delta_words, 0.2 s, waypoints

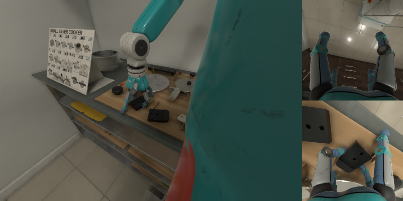R -49 270 333, 0 100 0, -69 0 73, 48, tips 0 -29 122, 81 0 120, 0 32 122, -76 0 122. L -342 121 -232, 0 100 0, 87 0 50, 126, tips 0 73 123, 73 0 123, 0 -73 123, -73 0 123. Base. Head -60 38. Camera 293, 0 62 79, 100 0 0

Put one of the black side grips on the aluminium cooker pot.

R up 3 tipaway 0 close 14t500524488i503500498m500466482r500500500 L right 0 B500500499 E501500
